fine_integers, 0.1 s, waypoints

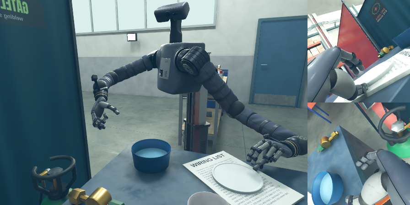R 475 176 1080, -49 79 -37, 82 27 -51, 70, tips 15 4 124, 23 89 125, 6 89 125, -10 40 66, -21 39 60. L 63 582 988, 82 3 -57, -57 -2 -82, 26, tips 15 -25 125, 24 -66 125, 7 -66 125, -10 -41 59, -21 -40 54. Camera 596 977 1356, -37 -89 -25, -92 39 -1
47482,17558,108039,-14033,-13665,-2934,6963,1489,446,12435,2343,8917,12550,612,8900,12502,-962,3988,6567,-2101,3938,5984,6327,58217,98773,-16671,16035,-8387,2594,1453,-2514,12455,2433,-6612,12469,670,-6604,12478,-1015,-4051,5935,-2133,-3982,5397

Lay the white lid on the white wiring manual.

47431,17549,108063,-14030,-13669,-2932,7028,1488,374,12423,2345,8901,12535,611,8902,12539,-967,3979,6557,-2163,3919,5904,2231,58223,100843,-16676,16032,-8389,2596,1529,-2638,12439,2437,-6735,12468,671,-6683,12476,-1015,-4074,6182,-2145,-3982,5648
